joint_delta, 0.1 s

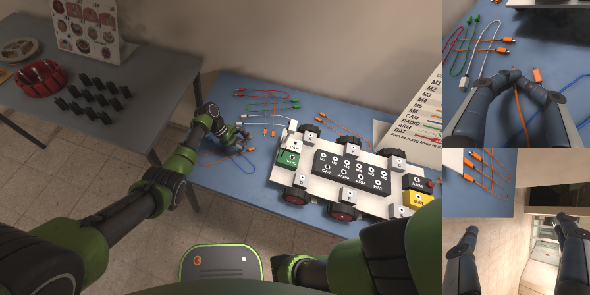R joints 89 -12 128 0 -88 0, 94 -686 992, 3 -93 -37, 1 -37 93, 126, tips 0 -75 146, 12 74 147, -12 74 147. L joints -19 31 51 43 -96 -4, 600 -127 847, 25 -72 -65, -95 -4 -32, 0, tips 0 9 143, 12 0 143, -12 -14 147. Torso joints 658. Base. Head -1 60. Camera 100 -3 1647, 50 -1 -87, -3 -100 0

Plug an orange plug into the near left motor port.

Rt500500500i500500500m500500500 L500496521502487511500t500494498i500501500m500513495 B500500500
